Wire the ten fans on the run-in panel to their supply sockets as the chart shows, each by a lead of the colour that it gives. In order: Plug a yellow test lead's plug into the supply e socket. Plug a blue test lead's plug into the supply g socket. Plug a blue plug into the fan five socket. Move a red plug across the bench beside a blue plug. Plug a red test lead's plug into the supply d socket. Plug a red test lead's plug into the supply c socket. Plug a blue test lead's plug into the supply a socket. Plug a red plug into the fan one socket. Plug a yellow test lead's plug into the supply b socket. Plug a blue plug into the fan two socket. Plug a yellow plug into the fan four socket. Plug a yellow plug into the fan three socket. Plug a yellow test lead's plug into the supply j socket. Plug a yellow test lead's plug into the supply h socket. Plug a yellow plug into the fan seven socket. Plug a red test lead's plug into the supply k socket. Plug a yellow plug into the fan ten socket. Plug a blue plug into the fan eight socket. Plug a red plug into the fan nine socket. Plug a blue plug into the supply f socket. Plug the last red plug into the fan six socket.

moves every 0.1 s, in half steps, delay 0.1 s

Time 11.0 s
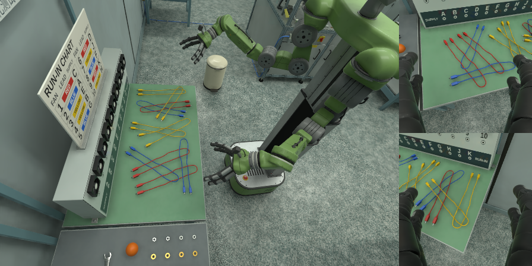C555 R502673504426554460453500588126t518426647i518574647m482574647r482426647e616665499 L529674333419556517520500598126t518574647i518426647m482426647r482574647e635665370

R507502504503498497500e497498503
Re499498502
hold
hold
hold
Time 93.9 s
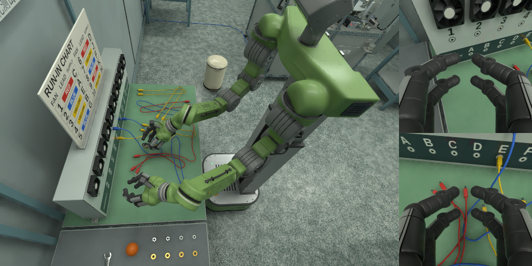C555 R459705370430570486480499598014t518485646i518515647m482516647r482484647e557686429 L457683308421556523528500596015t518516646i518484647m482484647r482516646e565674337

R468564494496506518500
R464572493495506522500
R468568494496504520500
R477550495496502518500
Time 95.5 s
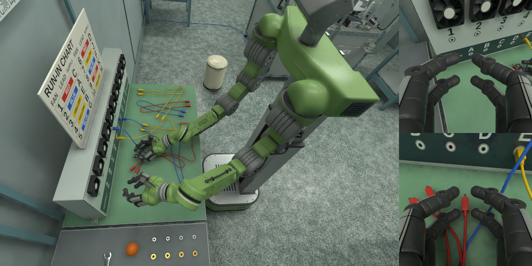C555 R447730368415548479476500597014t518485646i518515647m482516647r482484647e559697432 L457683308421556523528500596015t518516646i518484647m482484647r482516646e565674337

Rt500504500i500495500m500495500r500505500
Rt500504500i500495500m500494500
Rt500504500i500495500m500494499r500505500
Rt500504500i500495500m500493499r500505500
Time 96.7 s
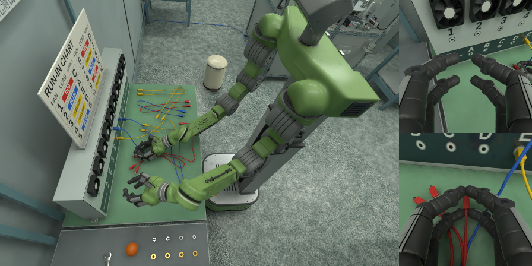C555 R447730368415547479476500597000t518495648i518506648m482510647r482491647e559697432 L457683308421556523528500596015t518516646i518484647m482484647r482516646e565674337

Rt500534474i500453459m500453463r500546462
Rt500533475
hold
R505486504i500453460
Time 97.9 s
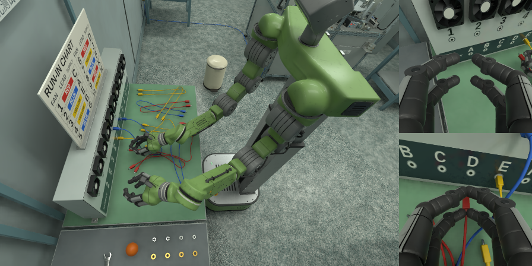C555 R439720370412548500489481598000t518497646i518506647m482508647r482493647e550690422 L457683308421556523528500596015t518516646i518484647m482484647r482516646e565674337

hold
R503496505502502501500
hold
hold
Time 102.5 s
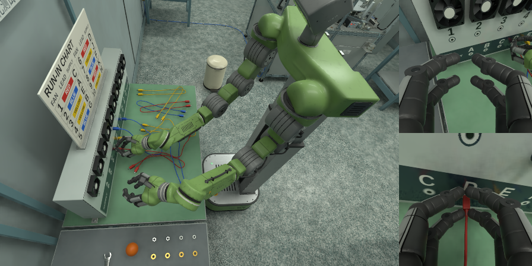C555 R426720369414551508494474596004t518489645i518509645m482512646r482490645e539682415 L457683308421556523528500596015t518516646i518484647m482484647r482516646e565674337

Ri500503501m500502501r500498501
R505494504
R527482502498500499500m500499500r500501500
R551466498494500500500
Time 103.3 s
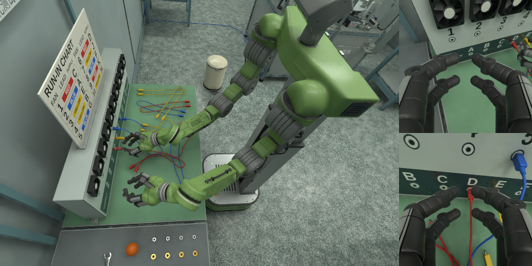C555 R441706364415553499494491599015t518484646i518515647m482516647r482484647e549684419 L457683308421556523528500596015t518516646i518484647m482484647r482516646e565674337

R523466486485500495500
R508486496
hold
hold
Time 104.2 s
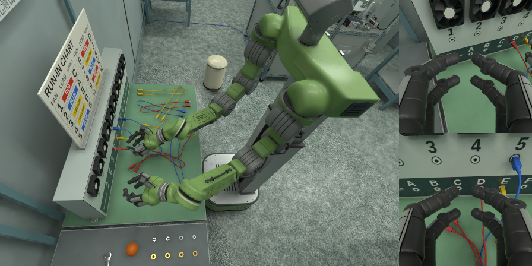C555 R445700361417555494494500600015t518484646i518515647m482516647r482484647e550684419 L457683308421556523528500596015t518516646i518484647m482484647r482516646e565674337

hold
R503496503
hold
R502502501501492498500
R501508496502478494500
R502512492502464492500
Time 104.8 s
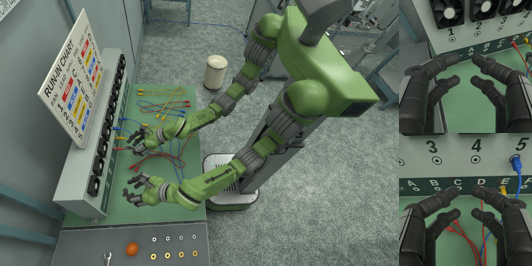C555 R445701361417556491489500599015t518484647i518515647m482516647r482484647e550684420 L457683308421556523528500596015t518516646i518484647m482484647r482516646e565674337

R504516489501450492500
R504522489499442496500
R504520489497440501500
R504536489496444505500
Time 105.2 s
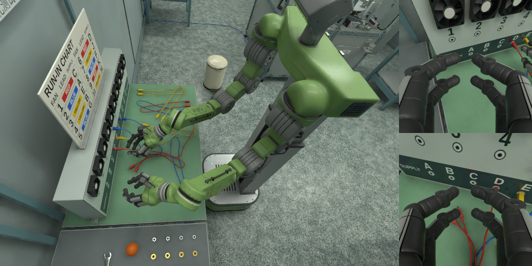C555 R445705357428559464455500589015t518484647i518516647m482516647r482484647e549686428 L457683308421556523528500596015t518516646i518484647m482484647r482516646e565674337

R505564491494452506500
R504580493494466506500
R503580497496482505500
R502558501
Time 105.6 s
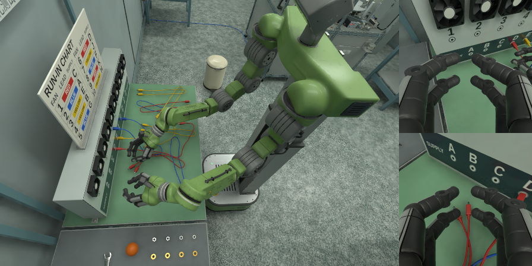C555 R446718355439555443431499572015t518484647i518516647m482516647r482484647e549692432 L457683308421556523528500596015t518516646i518484647m482484647r482516646e565674337

R503526503497498501500
R503504503
hold
hold
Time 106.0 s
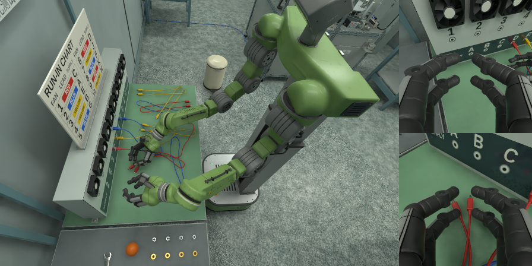C555 R446724355440554441430500571015t518484647i518516647m482516647r482484647e550693432 L457683308421556523528500596015t518516646i518484647m482484647r482516646e565674337

R488508505503506497500
R477520507506512494500
R479526506504512495500
R487526502
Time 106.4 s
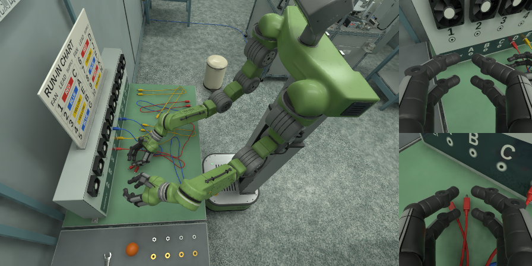C555 R443727355439557446434500575015t518484647i518516647m482516647r482484647e547691430 L457683308421556523528500596015t518516646i518484647m482484647r482516646e565674337

R496516501503502499500
R502504501
R507502498500500500500
R508502496
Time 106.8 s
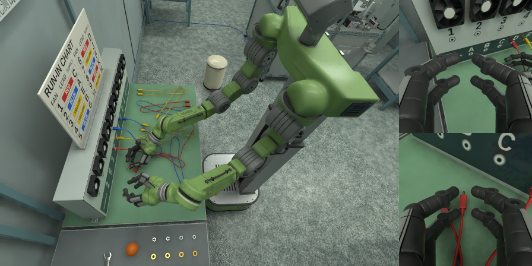C555 R442730355438558447435500576015t518484647i518516647m482516647r482485646e546691430 L457683308421556523528500596015t518516646i518484647m482484647r482516646e565674337

R508502494
R508502494
Rr500498501
R502502501r500497501
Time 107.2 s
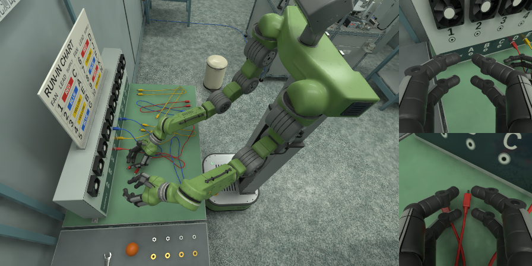C555 R443730354438558447435500576015t518484647i518516647m482516647r482486646e546691429 L457683308421556523528500596015t518516646i518484647m482484647r482516646e565674337

hold
R499504504r500497501
Rt500503500i500497500m500497500r500501501
Rt500505500i500495500m500495500r500503501
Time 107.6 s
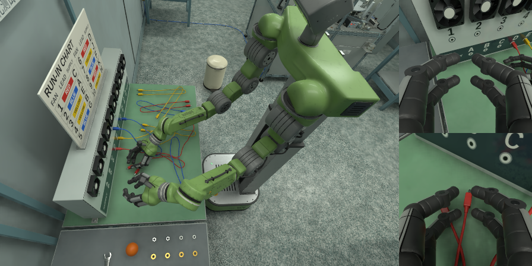C555 R443730354438558447435500576015t518484647i518516647m482516647r482486646e546691429 L457683308421556523528500596015t518516646i518484647m482484647r482516646e565674337

Ri500495500m500495500r500504500
Rt500505500i500495500m500494500r500505500
Rt500505500i500495500m500494500r500506500
Rt500505500i500495500m500494500r500505500
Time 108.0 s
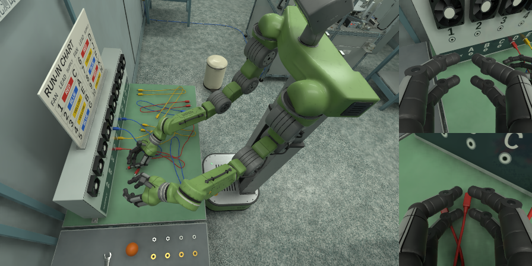C555 R442730354438558447435500576004t518490647i518510647m482511647r482490647e546691429 L457683308421556523528500596015t518516646i518484647m482484647r482516646e565674337

Rt500505500i500494500m500497500r500503500
Rt500505500i500494500m500499499r500501499
R501504503t500506500i500493499
Rt500504498i500493497m500492497r500507497
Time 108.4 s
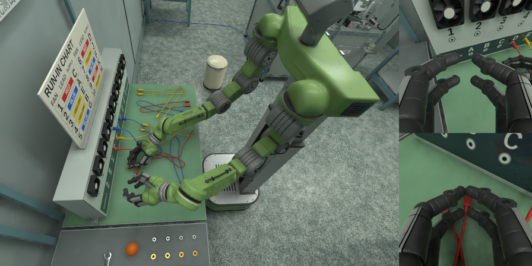C555 R442730354438558447435500576000t518494648i518507648m482510647r482491647e546691429 L457683308421556523528500596015t518516646i518484647m482484647r482516646e565674337

Rt500515491i500477487m500476489r500523489
Rt500527482i500461472m500461475r500538475
Rt500534475i500453459m500453462r500547462
Rm500453462
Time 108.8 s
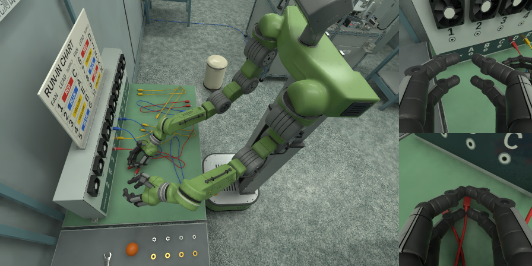C555 R442730354438558447435500576000t518496646i518505647m482508647r482493646e546691429 L457683308421556523528500596015t518516646i518484647m482484647r482516646e565674337

Rt500529480i500458466m500460469r500539469
Rt500512492i500477485m500479487r500521487
Rt500494499i500501497m500502499r500498499
Rt500489501i500510500m500510501r500490501
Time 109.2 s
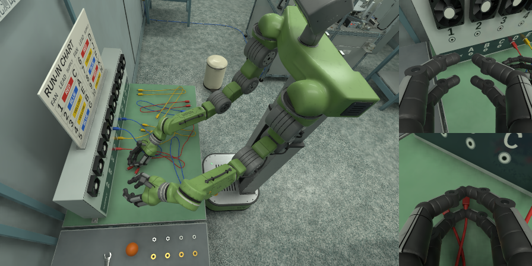C555 R442730354438558447435500576000t518495646i518505647m482505646r482495646e546691429 L457683308421556523528500596015t518516646i518484647m482484647r482516646e565674337

Rt500491501i500510500m500511501r500489500
Ri500508501m500510501r500489501
Rm500509501r500491501
hold
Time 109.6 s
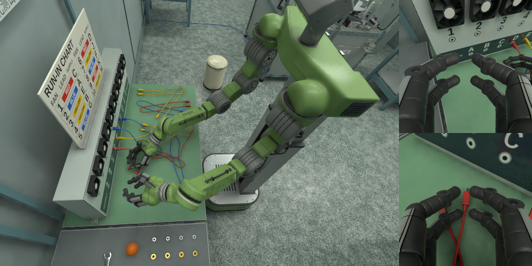C555 R443730354438558447435500576013t518485647i518514646m482514646r482485646e546691429 L457683308421556523528500596015t518516646i518484647m482484647r482516646e565674337

Rm500505502r500495502
Rr500497502
R499502502
R496502499t500501500m500503501r500497501
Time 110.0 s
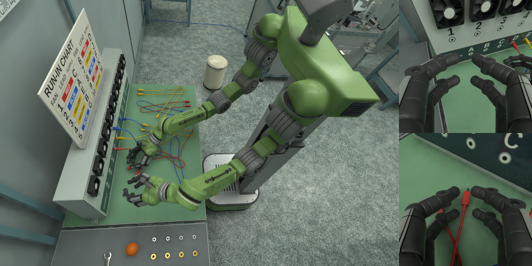C555 R443730354438558447435500576014t518485647i518515646m482518647r482482647e546691429 L457683308421556523528500596015t518516646i518484647m482484647r482516646e565674337

R495502496t500505500i500495500m500496500r500504500
Rm500494500r500505500
Rt500505500i500495500r500506500
Rt500505500i500495500m500494500r500506500
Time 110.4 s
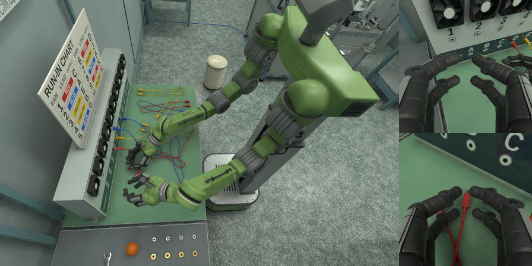C555 R442730353438558447435500576007t518489647i518512647m482516647r482484647e545691429 L457683308421556523528500596015t518516646i518484647m482484647r482516646e565674337

Rt500505500i500495500m500494500r500506500
Rt500505500i500495500m500494499r500506499
Rt500505500i500495500m500493499r500506499
Rt500502499i500496499m500494499r500506499
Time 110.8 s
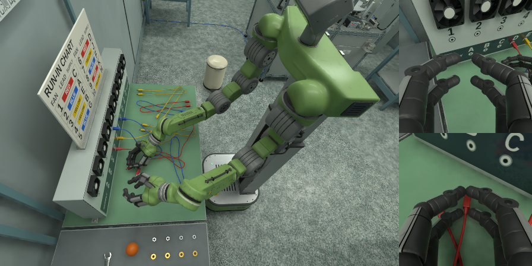C555 R442730353438558447435500576000t518494647i518508647m482510647r482490647e545691429 L457683308421556523528500596015t518516646i518484647m482484647r482516646e565674337

Rt500504498i500494497m500495498r500505498
Rt500516492i500477488m500478489r500521489
R501504503t500527483i500463474m500463475r500537475
Rt500534475i500454461m500454463r500545463
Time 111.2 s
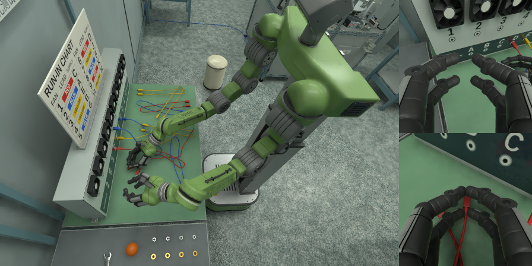C555 R442730353438558447435500576000t518496647i518506647m482509647r482492646e545691429 L457683308421556523528500596015t518516646i518484647m482484647r482516646e565674337

hold
Rr500544464
hold
hold
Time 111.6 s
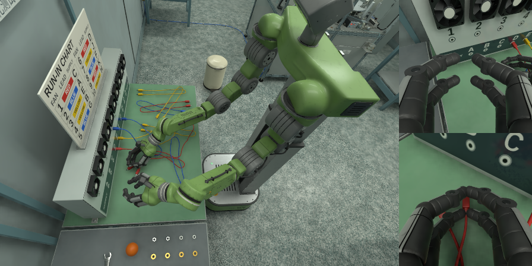C555 R441730353438558447435500576000t518497646i518506647m482508646r482493646e545691429 L457683308421556523528500596015t518516646i518484647m482484647r482516646e565674337

R504478506500502500500
R506458506501506498500
R501452504501520496500
R497466503504536495500
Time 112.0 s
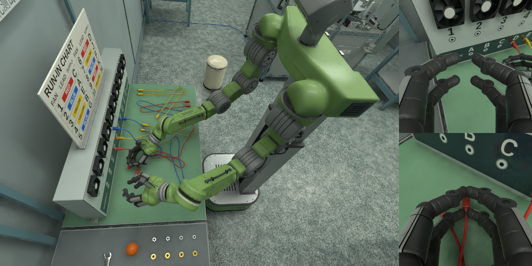C555 R442726354437558448436500577000t518497646i518506647m482508646r482493646e546690429 L457683308421556523528500596015t518516646i518484647m482484647r482516646e565674337

R493476502503546499500
R492484504502550501500
R492488504499550504500
R494486504498548508500
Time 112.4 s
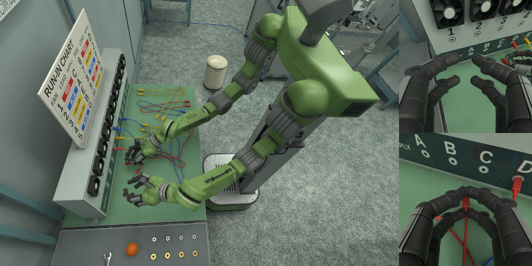C555 R440722355427561470461500592000t518497646i518506647m482508646r482493646e546687423 L457683308421556523528500596015t518516646i518484647m482484647r482516646e565674337

R497488503497540510500
R499490504499528508500
R501494503501516504500
R501496503499506502500
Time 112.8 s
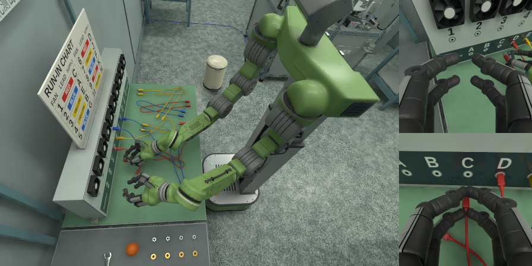C555 R439719356417556492490500600000t518497646i518506647m482508646r482493646e545684416 L457683308421556523528500596015t518516646i518484647m482484647r482516646e565674337

hold
hold
hold
R487500500501500498500
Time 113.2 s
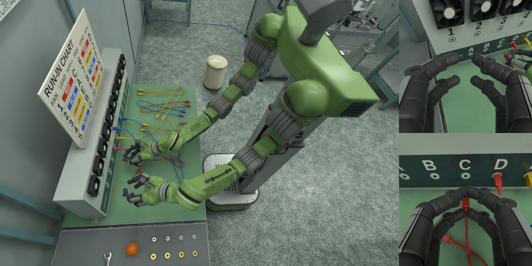C555 R439719356417556493491500600000t518497646i518506647m482508646r482493646e545684415 L457683308421556523528500596015t518516646i518484647m482484647r482516646e565674337

R473500500501502496500
R465498497
R467500498499502497500
R477498501
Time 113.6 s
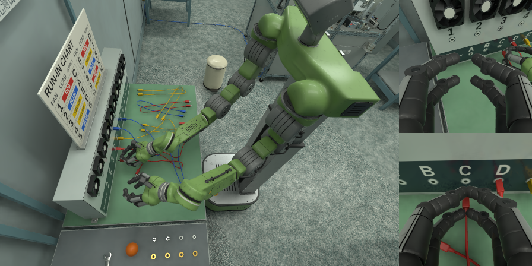C555 R433720355418557494492500600000t518497646i518506647m482508646r482493646e539680412 L457683308421556523528500596015t518516646i518484647m482484647r482516646e565674337

R487496502
R493498502
R491498501500500500500
R487498500
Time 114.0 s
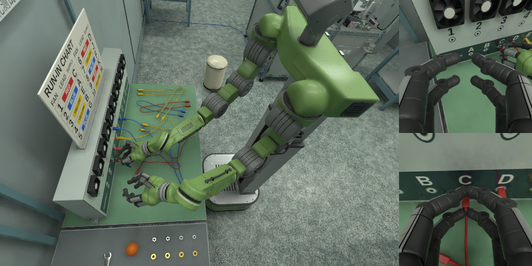C555 R430720355419558494493500600000t518497646i518506647m482508646r482493646e537678411 L457683308421556523528500596015t518516646i518484647m482484647r482516646e565674337

R481496500
R477498501
R472496502
hold
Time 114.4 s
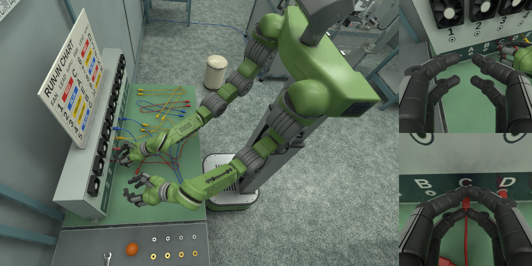C555 R428720355419558495493500600000t518497646i518506647m482508646r482493646e535676410 L457683308420556523528500596015t518516646i518484647m482484647r482516646e565674337

hold
R493498502
R503498503
R506498502
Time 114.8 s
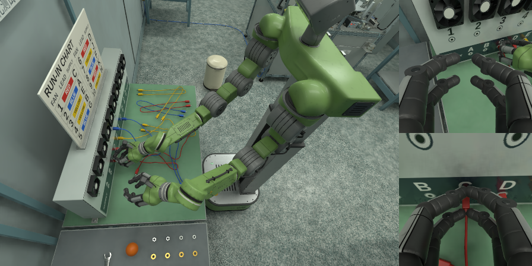C555 R427720355419559494493500600000t518497646i518506647m482508646r482493646e535676410 L457683308421556523528500596015t518516646i518484647m482484647r482516646e565674337

R508498502
hold
hold
hold
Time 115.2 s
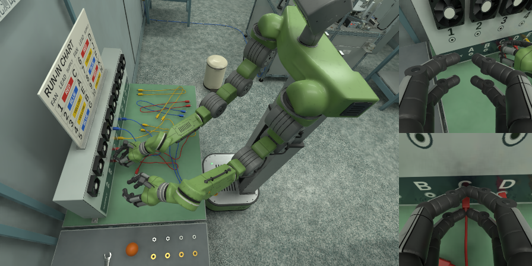C555 R427720355419558494493500600000t518497646i518506647m482508646r482493646e536677411 L457683308421556523528500596015t518516646i518484647m482484647r482516646e565674337

hold
Rt500531477i500455462m500456464r500544465
Rt500522484i500464474m500465475r500534476
Rt500503496i500488492m500487493r500512493
Rt500489501i500507500m500505500r500494500
Rt500489501i500510500m500508500r500491500
